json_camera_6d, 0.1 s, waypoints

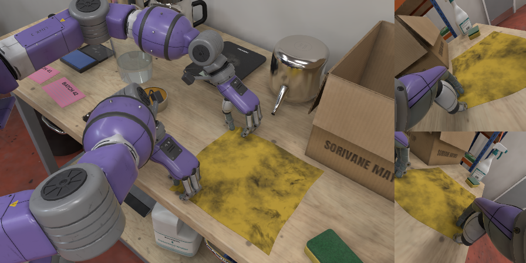R -31 117 816, 2 71 70, 84 36 -40, 18, tips 15 28 125, 21 61 126, 4 63 125, -12 62 122. L 105 -7 939, 3 72 70, -83 -37 41, 20, tips 15 -28 125, 21 -64 125, 4 -62 125, -12 -63 122. Camera 1572, -1 -71 -70
{"right": {"position": [-0.031, 0.117, 0.816], "rotation": [0.537, -0.600, 0.592, 0.843, 0.362, -0.398], "gripper": 0.018, "thumb": [0.015, 0.028, 0.125], "index": [0.021, 0.061, 0.126], "middle": [0.004, 0.063, 0.125], "ring": [-0.012, 0.062, 0.122]}, "left": {"position": [0.105, -0.007, 0.939], "rotation": [-0.551, 0.591, -0.589, -0.834, -0.367, 0.412], "gripper": 0.020, "thumb": [0.015, -0.028, 0.125], "index": [0.021, -0.064, 0.125], "middle": [0.004, -0.062, 0.125], "ring": [-0.012, -0.063, 0.122]}}

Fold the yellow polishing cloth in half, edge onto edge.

{"right": {"position": [-0.030, 0.118, 0.817], "rotation": [0.538, -0.599, 0.593, 0.843, 0.360, -0.400], "gripper": 0.002, "thumb": [0.015, 0.037, 0.125], "index": [0.021, 0.051, 0.126], "middle": [0.004, 0.055, 0.125], "ring": [-0.012, 0.053, 0.122]}, "left": {"position": [0.106, -0.005, 0.941], "rotation": [-0.551, 0.591, -0.590, -0.834, -0.366, 0.413], "gripper": 0.004, "thumb": [0.015, -0.038, 0.124], "index": [0.021, -0.057, 0.125], "middle": [0.004, -0.054, 0.125], "ring": [-0.012, -0.054, 0.122]}}
